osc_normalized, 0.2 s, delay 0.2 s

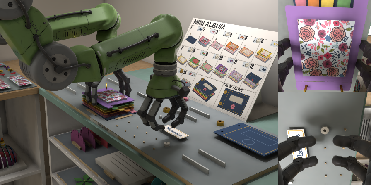R 384 -203 857, 0 0 -100, -100 1 0, 24, tips 18 -20 131, 18 20 130, -18 19 130, -18 -19 131. L 402 102 854, -1 -4 -100, -100 0 1, 108, tips 18 63 147, 18 -61 147, -18 -61 147, -18 62 147. Base. Camera -225 -936 1277, 55 77 -32, 81 -58 1

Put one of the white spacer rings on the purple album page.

[0.000, 0.000, 0.000, 0.000, 0.000, 0.000, 0.63, 0.000, 0.000, 0.000, 0.000, 0.000, 0.000, 0.000, 0.000, 0.000, 0.000, 0.000, 0.000, 0.000, 0.000, 0.000, 0.000, 0.000, 0.000, -0.92, 0.000, 0.000, 0.000, 0.000, -0.006, 0.000, 0.000, -0.009, 0.000, 0.000, 0.000, 0.000, 0.000, 0.000, 0.000]
